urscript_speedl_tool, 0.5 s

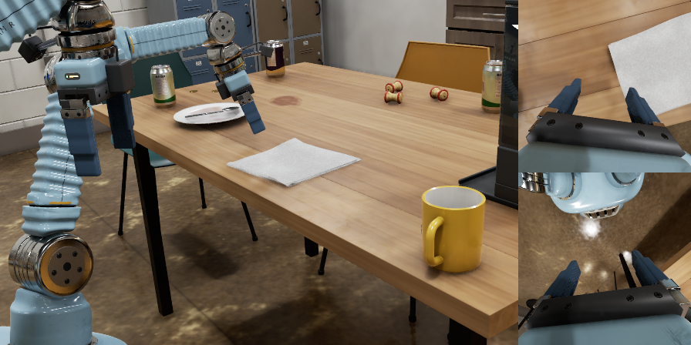R -213 232 742, 0 100 0, 21 0 98, 94. L -42 375 1343, 31 95 6, 14 1 -99, 82. Camera 439, -3 35 94, 100 8 0

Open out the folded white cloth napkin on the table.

speedl(in_tool([0.000, 0.000, 0.000, 0.00, 0.00, 0.00]), a=5) # right
rq_move(0) # right
speedl(in_tool([0.070, 0.196, 0.053, -0.03, -0.49, 0.05]), a=5) # left
rq_move(0) # left
